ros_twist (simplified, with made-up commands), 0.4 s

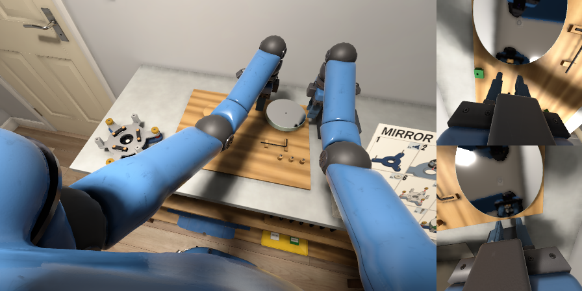R 717 -143 67, 0 0 -100, 100 10 0, 30. L 695 47 67, 0 0 -100, -100 -10 0, 30. Base. Camera 99 22 641, 53 17 -83, 31 -95 0

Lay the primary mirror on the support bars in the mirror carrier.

right_twist: {linear: {x: 0.000, y: 0.002, z: -0.007}, angular: {x: 0.00, y: 0.00, z: 0.00}}
right_gripper: {position: 0.030}
left_twist: {linear: {x: 0.000, y: 0.000, z: -0.006}, angular: {x: 0.00, y: 0.00, z: 0.00}}
left_gripper: {position: 0.030}
cmd_vel: {linear: {x: 0.000, y: 0.000}, angular: {z: 0.000}}
